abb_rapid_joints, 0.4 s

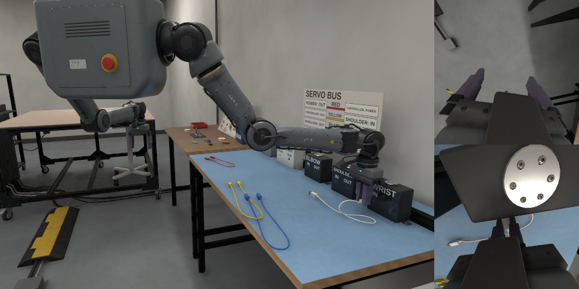R joints 9 29 71 59 2 -90 -17, 192 -787 851, 0 0 -100, -86 -51 0, 15. L joints 33 0 0 64 -2 -97 3, 611 239 902, 0 0 -100, 0 -100 0, 94. Torso joints 523. Base. Camera -800 -500 1263, 95 21 -23, 21 -98 -1
T_ROB_R: MoveAbsJ [9.3,29.4,71.4,59.4,2.4,-90.0,-16.6], vmax, fine, tool0;
T_ROB_R: g_MoveTo 14.9;
T_ROB_L: MoveAbsJ [32.6,-0.4,-0.1,64.4,-2.3,-97.0,2.6], vmax, fine, tool0;
T_ROB_L: g_MoveTo 94.0;
Set_torso [522.9];
Set_base [0.0,0.0,0.0];

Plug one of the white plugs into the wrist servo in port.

T_ROB_R: MoveAbsJ [10.4,31.8,70.7,55.4,2.3,-88.7,-16.4], vmax, fine, tool0;
T_ROB_R: g_MoveTo 7.6;
